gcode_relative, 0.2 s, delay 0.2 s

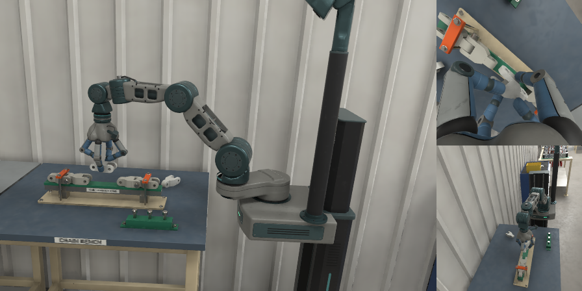R 673 -28 151, -1 1 -100, 100 -9 -1, 26, tips 0 -22 128, 29 0 161, 0 23 128, -29 0 161. Base. Camera 302 1239 636, -3 -96 -29, -100 1 6

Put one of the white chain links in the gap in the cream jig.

G91 G1 X4.0 Y-0.2 Z-3.6 A-0.2 B0.1 C0.5 S25.8
